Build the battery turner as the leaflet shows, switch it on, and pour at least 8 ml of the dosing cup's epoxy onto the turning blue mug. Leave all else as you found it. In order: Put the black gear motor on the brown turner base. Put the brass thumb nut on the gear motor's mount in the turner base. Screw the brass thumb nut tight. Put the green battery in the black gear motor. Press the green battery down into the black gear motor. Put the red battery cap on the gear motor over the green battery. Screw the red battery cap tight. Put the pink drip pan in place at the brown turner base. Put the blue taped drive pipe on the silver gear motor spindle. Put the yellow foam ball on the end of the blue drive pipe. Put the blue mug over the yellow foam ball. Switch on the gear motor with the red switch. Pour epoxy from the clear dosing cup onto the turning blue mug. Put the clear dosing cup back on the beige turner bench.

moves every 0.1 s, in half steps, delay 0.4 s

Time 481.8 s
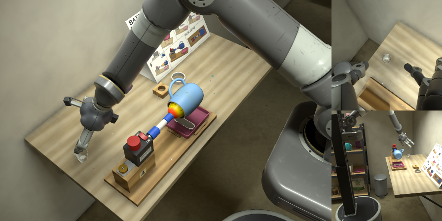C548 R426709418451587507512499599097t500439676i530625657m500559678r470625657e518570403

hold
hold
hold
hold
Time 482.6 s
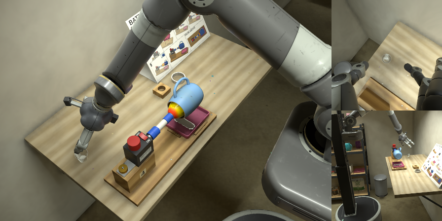C548 R426709418451587507512499599097t500439676i530625657m500559678r470625657e518570403

hold
hold
hold
hold
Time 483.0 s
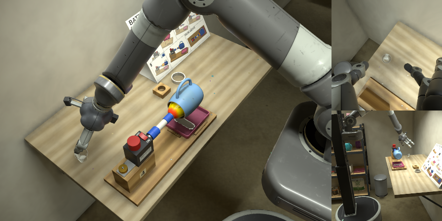C548 R426709418451587507512499599097t500439676i530625657m500559678r470625657e518570403

hold
hold
hold
hold
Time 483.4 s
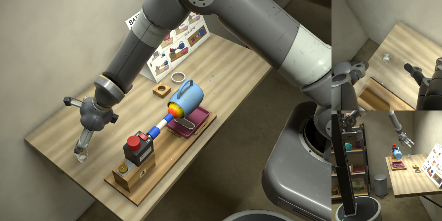C548 R426709418451587507512499599097t500439676i530625657m500559678r470625657e518570403

done
